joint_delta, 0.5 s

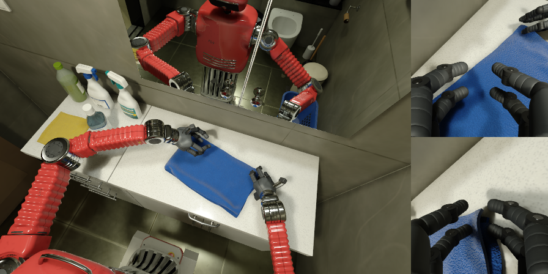R joints 40 60 -20 109 -125 61 -31, 649 -379 37, 78 18 -60, -22 -81 -54, 23, tips 18 -21 146, 18 18 146, -18 18 146, -18 -18 146. L joints 100 20 -82 83 -93 47 -85, 664 -106 127, 39 -69 -61, -87 -50 0, 29, tips 18 22 147, 18 -22 146, -18 -22 146, -18 22 146. Torso joints 313. Camera 257 -206 922, 48 11 -87, 32 -95 5

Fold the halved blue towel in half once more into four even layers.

R507502490502486512495494t500503500i500500500m500499501r500501501 L500500500500500500500501t500500500i500500500m500500500r500500500
